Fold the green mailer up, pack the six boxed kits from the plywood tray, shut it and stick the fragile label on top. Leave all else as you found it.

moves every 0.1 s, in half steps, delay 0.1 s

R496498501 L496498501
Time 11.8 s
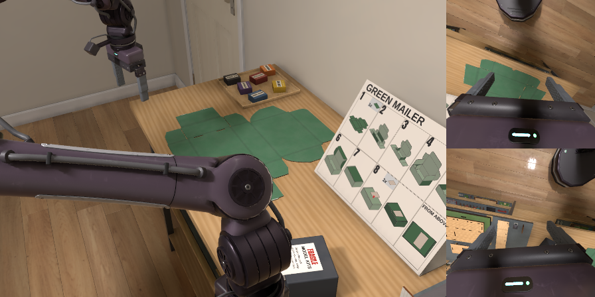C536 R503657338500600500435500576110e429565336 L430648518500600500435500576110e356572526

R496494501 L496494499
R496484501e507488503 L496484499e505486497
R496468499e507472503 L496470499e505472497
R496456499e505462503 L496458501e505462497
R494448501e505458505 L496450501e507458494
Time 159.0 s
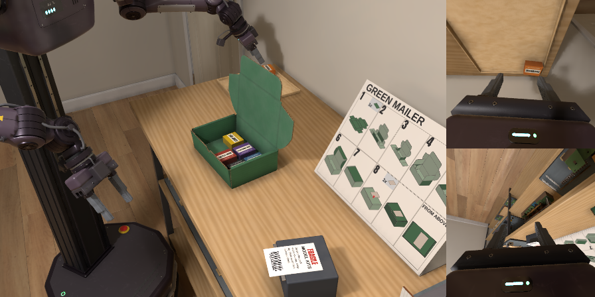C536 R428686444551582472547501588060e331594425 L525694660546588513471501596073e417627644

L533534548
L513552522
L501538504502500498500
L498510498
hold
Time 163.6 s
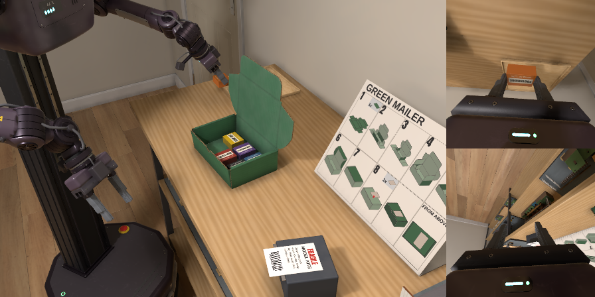C536 R428686444551582472547500588060e331594425 L484692609546586520460500592054e386623648

L450492407498494500500
L458494407498494500500
L469496407500494500500
L478498404500494500500
L490500400498494500500
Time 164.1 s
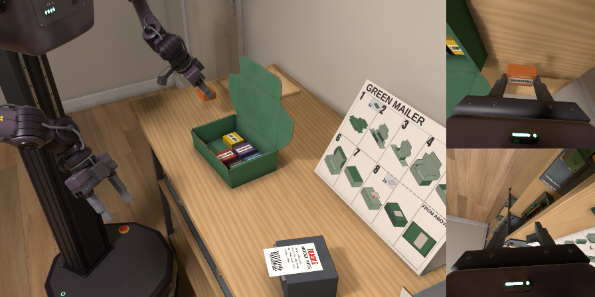C536 R429686444551582472547501588060e331595425 L474690583545586523455500589054e420619651

L499500394498494500500
L508498390
L517500392498498500500
L522502399
L525502402
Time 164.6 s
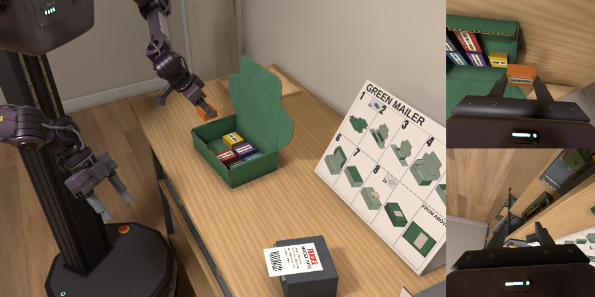C536 R428686444551582472547500588060e331594425 L476691556544586524451500587054e433630633

L525500410500500500500
L515498447
L503498485
hold
hold
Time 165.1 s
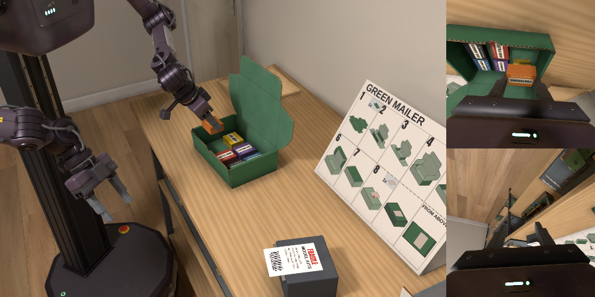C536 R428686444551582472547500588060e331594425 L480691541544586525451500587054e438637616

hold
hold
L500500502
L501500506
hold
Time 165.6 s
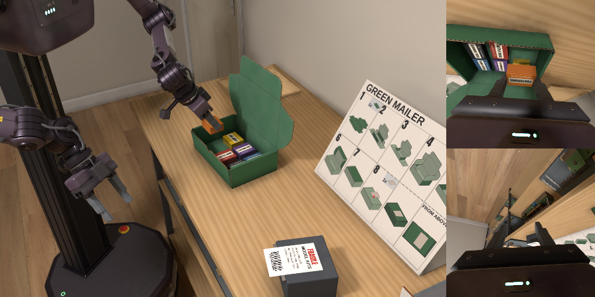C536 R428686444551582472547500588060e331594425 L481691541544586525451500587054e438637616

L499498504
hold
hold
L501536504
L499574504
